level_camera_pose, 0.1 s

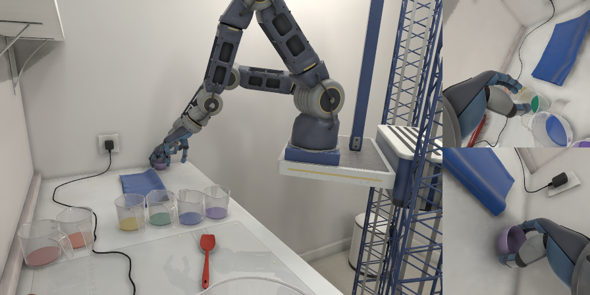R -274 472 1329, -2 99 17, -99 0 -11, 54, tips 13 9 104, 20 76 106, 5 75 105, -8 34 50. L -139 301 899, -1 100 0, 100 1 1, 33, tips 13 -17 105, 20 -62 105, 5 -62 105, -9 -34 55. Camera 494, 1 28 96, 100 -2 0
R431618582498599517401500489054t500500500i500500500m500500500r500500500 L465575475499600500600501501033t500500500i500500500m500500500r500500500

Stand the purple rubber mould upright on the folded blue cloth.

R431617582498599517401500489037t500511499i500495499m500492500r500501498
